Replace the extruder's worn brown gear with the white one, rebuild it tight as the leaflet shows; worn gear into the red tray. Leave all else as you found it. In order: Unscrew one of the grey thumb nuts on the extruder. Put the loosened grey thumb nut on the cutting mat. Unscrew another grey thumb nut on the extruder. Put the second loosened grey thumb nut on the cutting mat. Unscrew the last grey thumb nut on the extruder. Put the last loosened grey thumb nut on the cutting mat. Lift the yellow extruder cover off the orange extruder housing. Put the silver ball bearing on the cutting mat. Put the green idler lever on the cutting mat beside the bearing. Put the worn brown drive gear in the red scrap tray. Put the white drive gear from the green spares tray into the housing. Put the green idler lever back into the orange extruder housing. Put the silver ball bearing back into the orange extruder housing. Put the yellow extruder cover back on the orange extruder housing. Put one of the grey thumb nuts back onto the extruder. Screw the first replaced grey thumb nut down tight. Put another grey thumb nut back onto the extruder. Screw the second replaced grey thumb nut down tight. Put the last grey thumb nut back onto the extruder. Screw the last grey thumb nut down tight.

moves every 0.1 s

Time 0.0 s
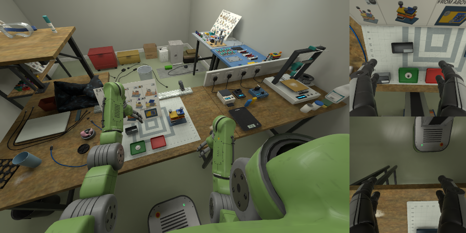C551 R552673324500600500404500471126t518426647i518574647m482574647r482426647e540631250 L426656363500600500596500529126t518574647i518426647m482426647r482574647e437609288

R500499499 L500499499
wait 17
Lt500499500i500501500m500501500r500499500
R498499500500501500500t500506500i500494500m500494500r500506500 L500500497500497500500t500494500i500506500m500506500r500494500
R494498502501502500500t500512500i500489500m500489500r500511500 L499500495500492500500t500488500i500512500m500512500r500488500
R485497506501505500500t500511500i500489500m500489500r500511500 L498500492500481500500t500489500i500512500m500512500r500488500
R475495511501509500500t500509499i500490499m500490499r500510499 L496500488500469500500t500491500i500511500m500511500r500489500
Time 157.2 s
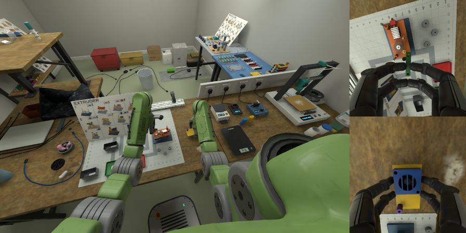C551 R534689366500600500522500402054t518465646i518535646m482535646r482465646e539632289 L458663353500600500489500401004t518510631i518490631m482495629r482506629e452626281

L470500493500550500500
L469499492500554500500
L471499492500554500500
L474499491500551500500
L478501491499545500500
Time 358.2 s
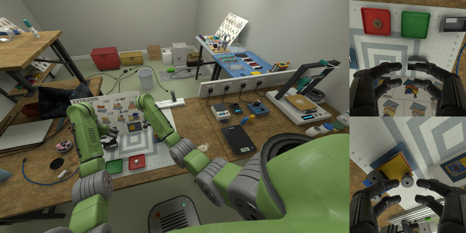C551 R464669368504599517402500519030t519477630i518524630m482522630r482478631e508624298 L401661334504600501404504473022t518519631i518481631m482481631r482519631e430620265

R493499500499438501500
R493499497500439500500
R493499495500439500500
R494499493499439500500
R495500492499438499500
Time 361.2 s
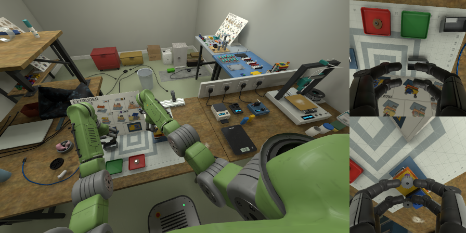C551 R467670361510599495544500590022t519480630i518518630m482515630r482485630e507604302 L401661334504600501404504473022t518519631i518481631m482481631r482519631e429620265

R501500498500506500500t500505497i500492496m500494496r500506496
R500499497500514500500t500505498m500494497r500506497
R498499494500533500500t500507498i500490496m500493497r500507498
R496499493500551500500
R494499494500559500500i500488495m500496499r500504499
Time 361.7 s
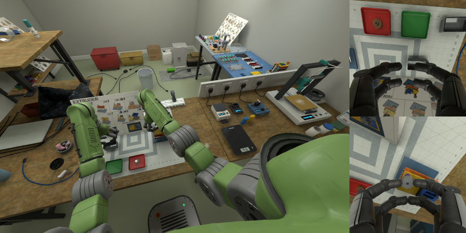C551 R465670359506599490585500553019t519483630i518518630m482507626r482493627e507606303 L401661334504600501404504473022t518519631i518481631m482481631r482519631e430620265

R493500495500561500500t499506497
R493500497500562500500
R493500498500562500500i500489495m500499500r500501500
R493500500500561500500t500505497i500490495m500501500r500499500
R493500502500561500500t501504498i500492496m500502501r500498501
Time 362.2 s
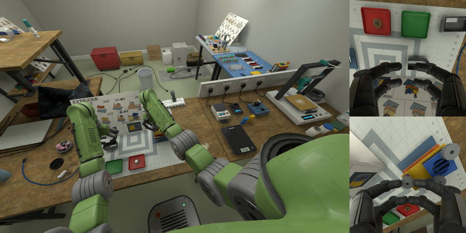C551 R461670359494599490585500447019t518482630i518518631m482507627r482492627e508614302 L401661334504600501404504473022t518519631i518481631m482481631r482519631e429620265

R494500503500562501500i500493497m500502501r500498501
R495499505500562501500m500502501r500498501
R497500507500561501500i500492496r500499500
R498500507500561500500m500500501
R501500508500561500500i500491496m500499500r500501500
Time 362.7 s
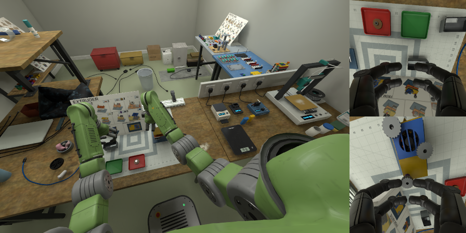C551 R458670364488599501490500400019t519482630i518517631m482509628r482491628e510621301 L401661334503600501404504473022t518519631i518481631m482481631r482519631e429620265

R502500508500562500500t499506497i500490495m500497498r500503499
R504499507500562500500
R506499506501562500500m500498499
R507499505501562500500
R508499503501561500500
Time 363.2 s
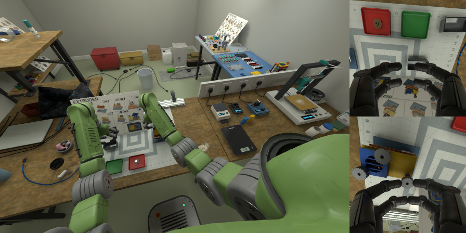C551 R461670367496599512406500466019t518482630i518517630m482507627r482493627e509624299 L401661334504600501404504473022t518519631i518481631m482481631r482519631e429620266

R509499502501561500500t501505497i500492496m500501500r500499500
R510499500500562500500t501505498i500492497m500501501
R510499498500562500500t500504498i499493497m500502501r500498501
R509499496500562500500
R508499494501562500500
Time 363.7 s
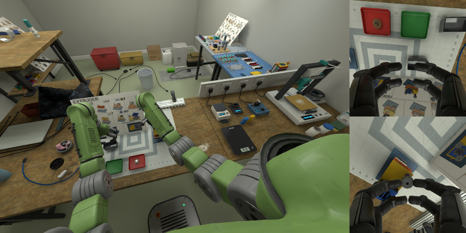C551 R466670366509599509428500570019t518482630i518517631m482509628r482491628e507624300 L401661334504600501404504473022t518519631i518481631m482481631r482519631e430620265

R507499493500562500500
R505500492500561500500
R504499491500557500500
R503499494500537500500
Rt500505498i499491496m500499500r500501500
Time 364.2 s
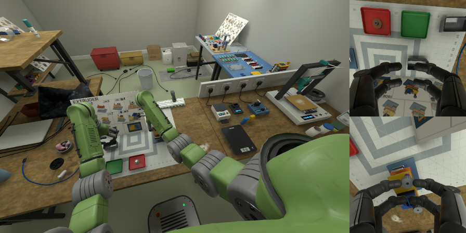C551 R467670363513599499509500600019t518482630i518517631m482509628r482491628e505623303 L401661334504600501404504473022t518519631i518481631m482481631r482519631e430620265

R502499498500502500500i499491496
Ri499491496m500499499r500501499
R502500499500498500500t500504498i499493497
R502500500500493500500t500501499i500497499m500501500r500499500
R502500501500484500500t500499500i500501500
R502499503500466500500t500498500m500502501r500498501
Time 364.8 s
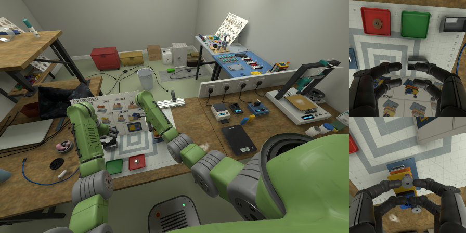C551 R467670363513599500499500600020t518482630i518518631m482508627r482491627e505623303 L401661334504600501404504473022t518519631i518481631m482481631r482519631e430620265

R500499506500448500500t500498500i500502500m500503501r500497501
R498499506500440500500t500497500i500503500m500503501r500497501e504500496
R496498506500438500500t500495500i500506500m500508501r500492501e504500496
R495499504500438500500t500497500m500510501r500491501
R493499503500439500500t500499500i500502499m500509501r500492501
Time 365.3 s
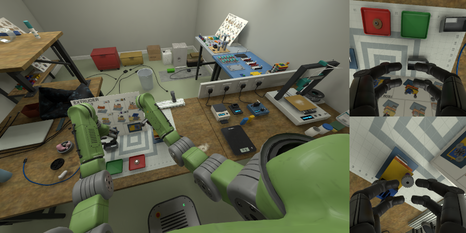C551 R465671367507599511413501550031t518477630i518523631m482516629r482484629e507625300 L401662334503600501404504473022t518519631i518481631m482481631r482519631e430621265

R493499501500439501500t500501500i500499499m500506501r500495501
R493499500500438501500m500503501r500497501
R493500497501438500500
R493499496501439500500i500499500m500501501
R494499494500439500500
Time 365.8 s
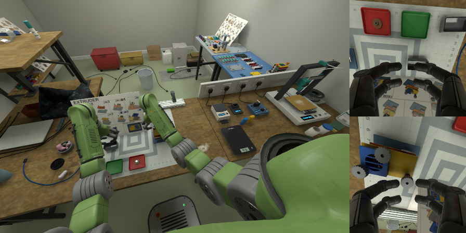C551 R460671367493599511417500444029t518478630i518522630m482522630r482479630e510626299 L401662334504600501404504473022t518519631i518481631m482481631r482519631e430621265

R496499492500439500500
R498499491500439500500
R499499491500439500500
R501499491500438500500
R503499491500438500500
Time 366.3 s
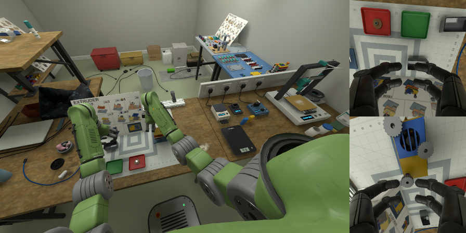C551 R458671362487599498514500401029t518478630i518522630m482522630r482479630e510622301 L401662334504600501404504473022t518519631i518481631m482481631r482519631e430621265

R504499492500438500500
R506499492500439500500
R508499493500439500500
R508499495500439500500
R509499497500438500500
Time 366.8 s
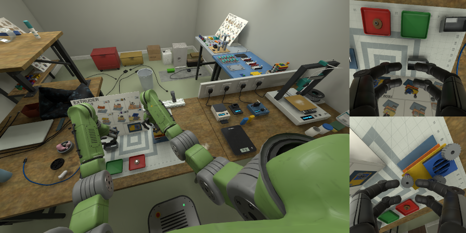C551 R461671359496599488595500469029t518478630i518522630m482522630r482479630e508615303 L401662334504600501404504473022t518519631i518481631m482481631r482519631e430621265

R510499498500438500500
R509499500500438500500
R509500503500438500500
R508500505500439500500
R507500505500443500500
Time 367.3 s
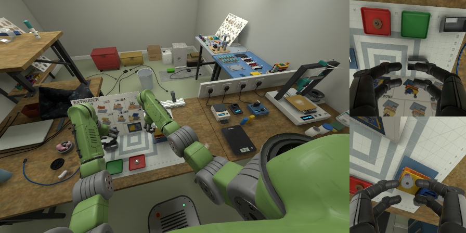C551 R466671360509599491569500572029t518478630i518522630m482522630r482479630e506608303 L401662334504600501404504473022t518519631i518481631m482481631r482519631e430621265

R504499502500463500500
R502499500
hold
hold
hold
hold
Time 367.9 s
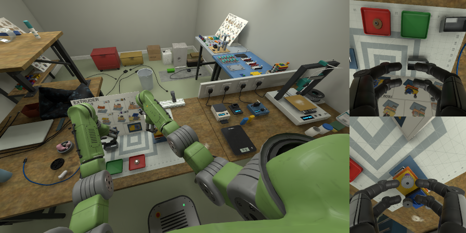C551 R467671361512599494542500591029t518478630i518522630m482522630r482479630e506606303 L401662334504600501404504473022t518519631i518481631m482481631r482519631e430621265

R501498499
R502497499
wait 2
R501499499
hold
Rt500505500i500496500m500496500r500504500
Rm500495500
